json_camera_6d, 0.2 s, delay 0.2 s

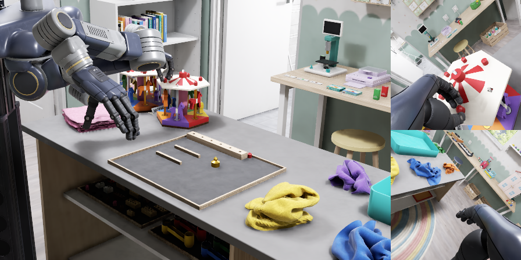R -183 -5 1224, -1 94 35, 93 13 -34, 96, tips 15 -12 123, 21 106 124, 4 106 125, -13 107 122, -28 104 102. L -125 -217 2334, 5 91 40, -76 29 -58, 14, tips 15 -32 125, 24 -60 125, 6 -61 126, -10 -42 58, -21 -41 52. Base. Camera 816, 2 -94 -35
{"right": {"position": [-0.183, -0.005, 1.224], "rotation": [0.366, -0.322, 0.873, 0.930, 0.133, -0.342], "gripper": 0.096, "thumb": [0.015, -0.012, 0.123], "index": [0.021, 0.106, 0.124], "middle": [0.004, 0.106, 0.125], "ring": [-0.013, 0.107, 0.122], "little": [-0.028, 0.104, 0.102]}, "left": {"position": [-0.125, -0.217, 2.334], "rotation": [0.647, 0.278, -0.710, -0.761, 0.295, -0.578], "gripper": 0.014, "thumb": [0.015, -0.032, 0.125], "index": [0.024, -0.060, 0.125], "middle": [0.006, -0.061, 0.126], "ring": [-0.010, -0.042, 0.058], "little": [-0.021, -0.041, 0.052]}, "base": [0.000, 0.000, 0.000]}

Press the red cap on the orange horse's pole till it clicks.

{"right": {"position": [-0.184, -0.005, 1.224], "rotation": [0.366, -0.322, 0.873, 0.930, 0.133, -0.341], "gripper": 0.096, "thumb": [0.015, -0.012, 0.123], "index": [0.021, 0.106, 0.124], "middle": [0.004, 0.106, 0.125], "ring": [-0.013, 0.107, 0.122], "little": [-0.028, 0.104, 0.102]}, "left": {"position": [-0.125, -0.226, 2.331], "rotation": [0.636, 0.282, -0.719, -0.770, 0.291, -0.568], "gripper": 0.005, "thumb": [0.015, -0.038, 0.124], "index": [0.023, -0.057, 0.124], "middle": [0.006, -0.057, 0.125], "ring": [-0.010, -0.041, 0.065], "little": [-0.021, -0.039, 0.059]}, "base": [0.000, 0.000, 0.000]}
